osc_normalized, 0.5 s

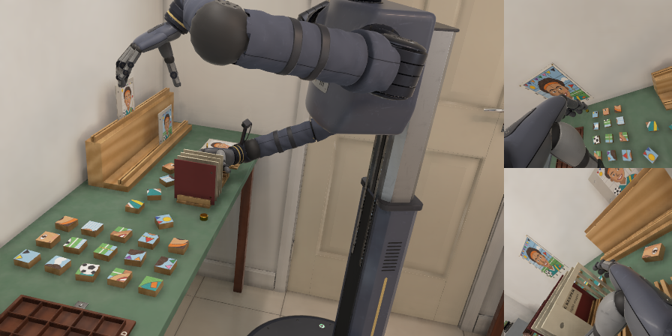R 366 -246 867, 38 92 -7, 92 -38 0, 96, tips 15 -29 113, 21 122 114, 4 123 115, -13 123 111, -29 119 90. L 508 -29 1182, 0 0 -100, -100 0 0, 96, tips 15 12 123, 21 -106 124, 4 -106 125, -13 -107 122, -28 -104 102. Base. Camera 466 1025 1470, -17 -89 -42, -98 15 8

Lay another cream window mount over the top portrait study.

[0.010, 0.029, -0.005, 0.000, 0.000, 0.000, -1.00, 0.000, 0.032, 0.019, 0.000, -0.040, 0.028, 0.000, -0.024, 0.018, -0.001, -0.031, 0.019, 0.008, -0.029, 0.029, 0.000, 0.000, 0.000, 0.000, 0.000, 0.000, -1.00, 0.000, 0.000, 0.000, 0.000, 0.000, 0.000, 0.000, 0.000, 0.000, 0.000, 0.000, 0.000, 0.000, 0.000, 0.000, 0.000, 0.000, 0.000]
